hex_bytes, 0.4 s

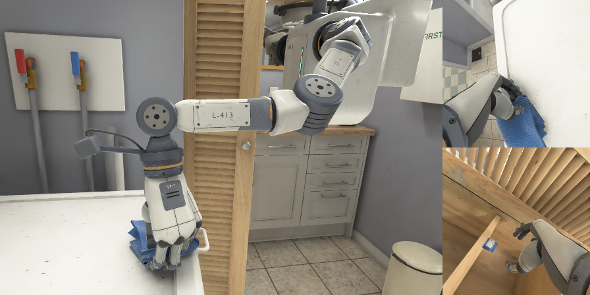R -143 86 1127, -98 12 -16, 16 1 -99, 59, tips 15 10 124, 24 84 126, 6 83 125, -10 40 66, -22 39 59. L -96 289 386, -23 91 33, -53 -41 75, 18, tips 16 -29 125, 24 -61 126, 6 -62 126, -9 -40 66, -21 -39 59. Camera 1256, 1 26 96, 100 -4 0

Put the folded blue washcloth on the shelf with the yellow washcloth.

80080080080080080061F8008008008008008008008008008008008008008008007FD8437E0800800800FFF8007BD8048028568038018597FA800800800800800800
